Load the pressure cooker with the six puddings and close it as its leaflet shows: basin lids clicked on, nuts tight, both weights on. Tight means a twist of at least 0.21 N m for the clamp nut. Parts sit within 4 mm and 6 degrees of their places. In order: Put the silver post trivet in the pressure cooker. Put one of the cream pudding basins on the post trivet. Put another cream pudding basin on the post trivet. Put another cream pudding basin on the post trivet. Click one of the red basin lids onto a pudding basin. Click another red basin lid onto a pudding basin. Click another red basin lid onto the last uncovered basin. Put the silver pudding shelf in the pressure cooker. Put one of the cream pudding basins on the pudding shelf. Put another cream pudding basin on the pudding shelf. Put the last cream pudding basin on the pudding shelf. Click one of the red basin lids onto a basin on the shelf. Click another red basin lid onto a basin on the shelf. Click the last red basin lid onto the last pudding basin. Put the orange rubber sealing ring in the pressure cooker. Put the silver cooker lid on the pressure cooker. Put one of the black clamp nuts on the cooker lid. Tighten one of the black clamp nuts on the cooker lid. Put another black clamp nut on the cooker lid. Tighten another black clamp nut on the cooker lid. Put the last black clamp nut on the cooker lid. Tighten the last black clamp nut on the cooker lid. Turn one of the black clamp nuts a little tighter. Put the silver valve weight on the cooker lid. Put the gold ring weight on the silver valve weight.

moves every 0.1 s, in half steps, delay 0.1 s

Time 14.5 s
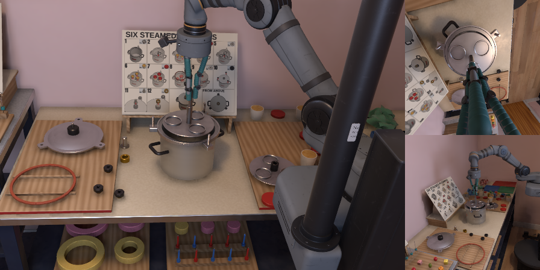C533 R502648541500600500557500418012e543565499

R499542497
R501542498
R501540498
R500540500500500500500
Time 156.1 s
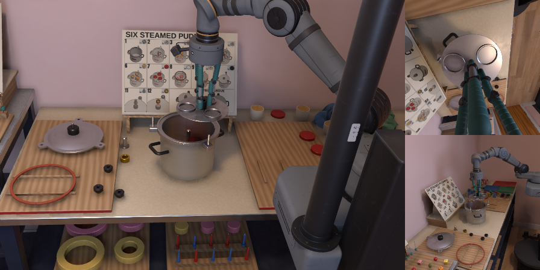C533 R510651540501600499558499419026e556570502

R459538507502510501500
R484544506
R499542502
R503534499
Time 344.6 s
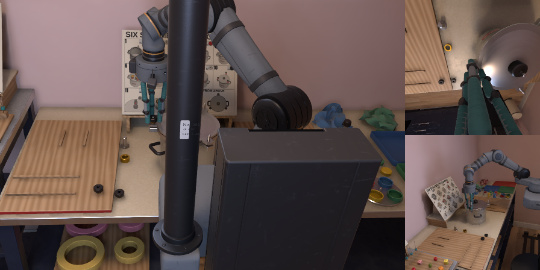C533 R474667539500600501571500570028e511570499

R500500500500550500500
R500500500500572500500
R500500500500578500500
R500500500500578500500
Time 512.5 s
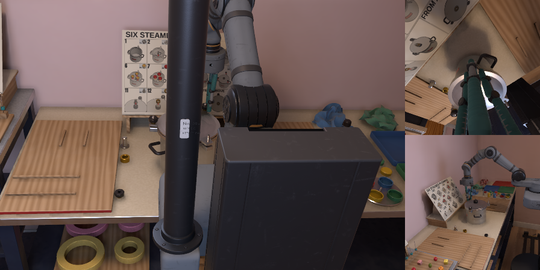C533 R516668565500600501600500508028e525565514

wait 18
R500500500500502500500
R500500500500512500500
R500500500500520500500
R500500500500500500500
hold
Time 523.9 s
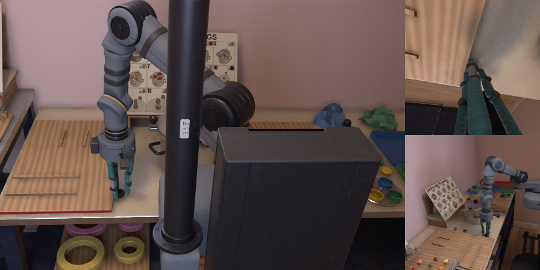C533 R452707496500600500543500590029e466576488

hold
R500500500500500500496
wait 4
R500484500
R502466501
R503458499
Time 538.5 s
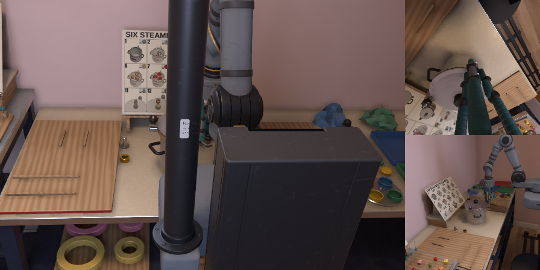C533 R517667516500600500502500400028e521544483

R500500500500570500500
R500500500502570501500
R500500500502570501500
R500500500500570500500
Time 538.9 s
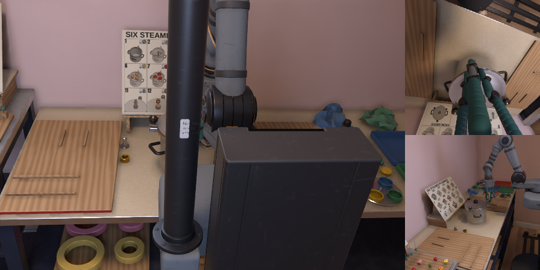C533 R517667516500600500450500413028e519544483

R500500500500570500500
R500500500502570501500
R500500500500570500500
R500498500500554500500
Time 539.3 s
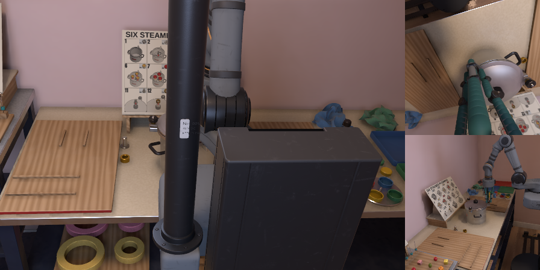C533 R517667516500600500412500452028e518544482

R500498500502526501500
hold
hold
R500500500500500500515
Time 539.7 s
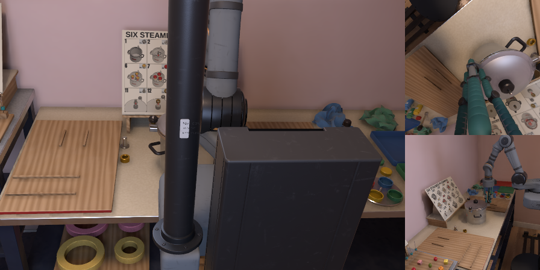C533 R517667516500600500403500475028e517544482

hold
hold
hold
hold
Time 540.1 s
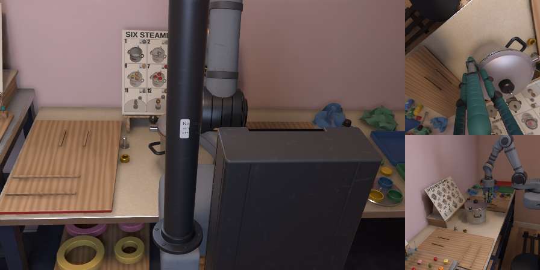C533 R517667516500600500403500475043e517544482

hold
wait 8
R500500500500486500500
R500500500500462500500
R500500500500444500500
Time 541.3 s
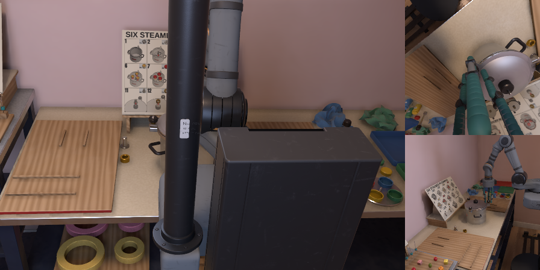C533 R517667516500600500404500471043e517544482

R500500500500440500500
R500500500500440500500
R500500500500440500500
R500500500500440500500
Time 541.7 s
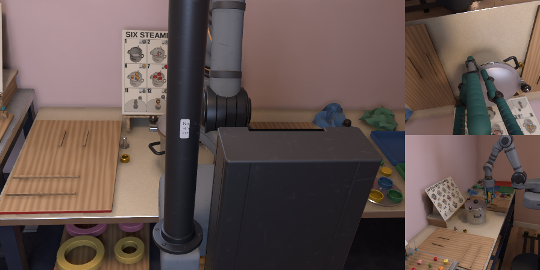C533 R517667516500600500426501433043e518544482

R500500500500440500500
R502500501500440500500
R502500501500440500500
R500500500500442500500
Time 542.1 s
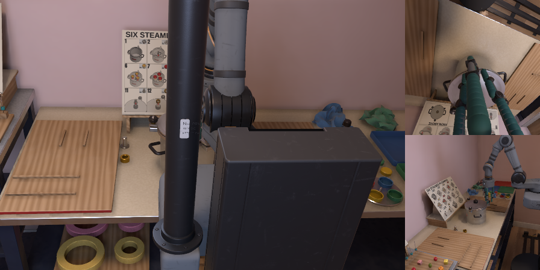C533 R517667516501600501464501407043e519544483

R498500499500442500500
R500500500500440500500
R500500500500440500500
R500500500500440500500
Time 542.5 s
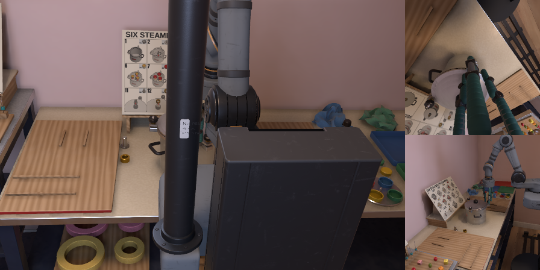C533 R517667516501600501510501400043e521544483

R500500500499440502500
R500500500499440502500
R500500500500440500500
R500500500500440500500
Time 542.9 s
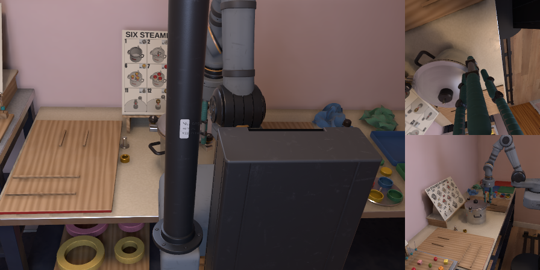C533 R517667516500600501554501416043e523543483

R500500500500442500500
R500500500500442500500
R500500500500440500500
R500500500500440500500
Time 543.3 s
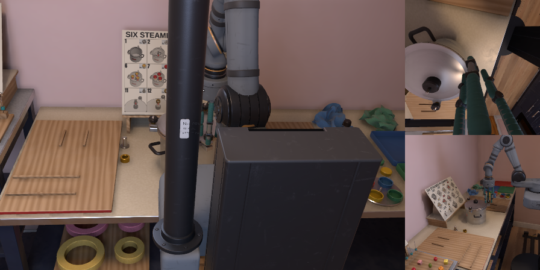C533 R517667516500600501586501448043e524543484

R499500502500440500500
R500500500500440500500
R500500500500440500500
R500500500500440500500
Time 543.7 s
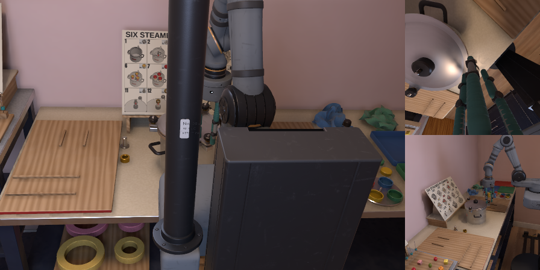C533 R517667516500600501600500493043e526544484

R500500500498454499500
hold
R500500500500496500500
hold
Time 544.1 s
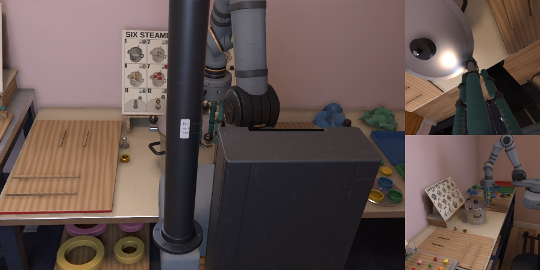C533 R517667516500600500597500525043e527544484

hold
hold
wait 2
R500500500500500500460
R500500500500500500460
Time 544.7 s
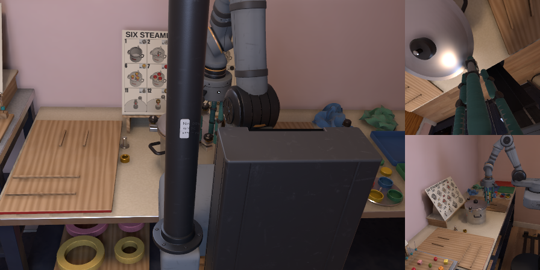C533 R517667516500600501597500525043e527544484

R500500500500500500460
R500500500500500500462
hold
hold
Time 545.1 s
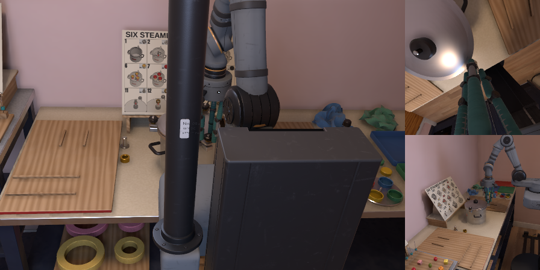C533 R517667516500600501597500525029e527544484

hold
hold
hold
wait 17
R500500500500518500500
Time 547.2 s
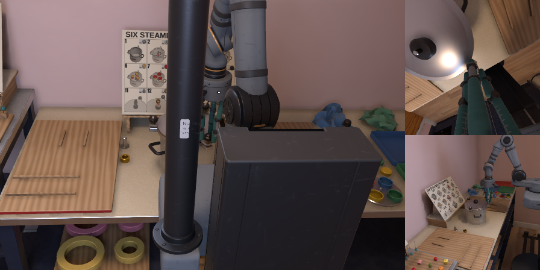C533 R517667516500600501597500525028e527544484

R500500500500550500500
R500500500500572500500
R500500500499576502500
R500500500499576502500
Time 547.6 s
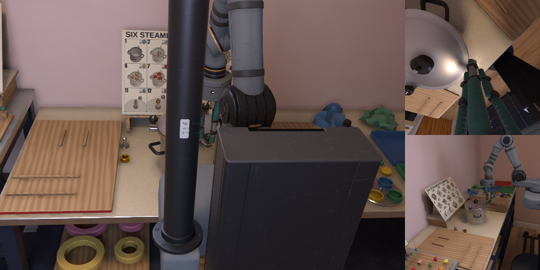C533 R517667516500600501599500485028e526544484

R500500500500578500500
R500500500500578500500
R500500500502578501500
R500500500502578501500
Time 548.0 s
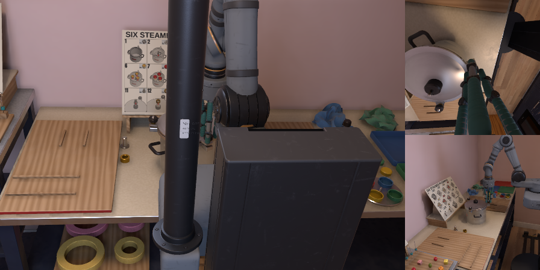C533 R517667516500600501573500432028e524544484

R500500500500578500500
R500500500500576500500
R500500500502576501500
R500500500500578500500
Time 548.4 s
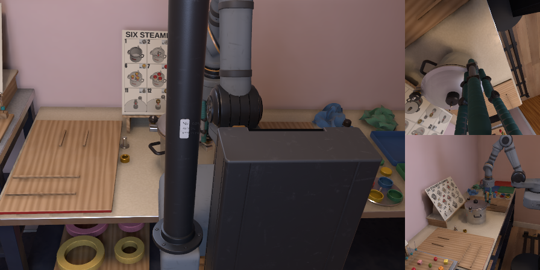C533 R517667516500600501522501403028e521544483

R500500500500578500500
R500500500502578501500
R500500500500578500500
R500500500500576500500
